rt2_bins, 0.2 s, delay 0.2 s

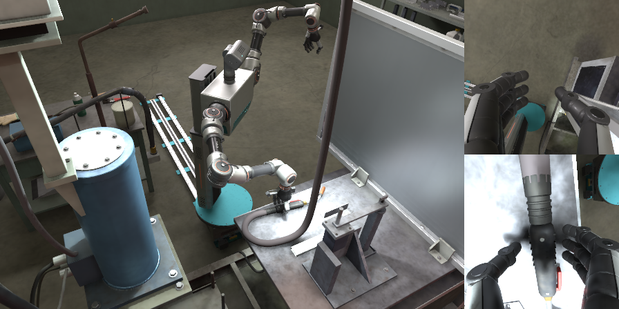R 515 -373 132, 0 0 -100, -64 77 0, 62, tips 0 -41 145, 23 39 147, 0 39 146, -23 39 146. L 392 542 603, 13 31 -94, 90 -44 -2, 39, tips 0 29 145, 23 -28 147, 0 -27 146, -23 -28 147. Base. Camera 763 -1590 1528, -31 70 -65, 92 40 0

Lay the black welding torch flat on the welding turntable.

0 128 128 127 128 128 128 128 128 128 128 128 128 128 128 128 128 128 128 128 128 128 128 128 128 128 175 128 128 128 128 128 128 128 128 128 128 128 128 128 128 128
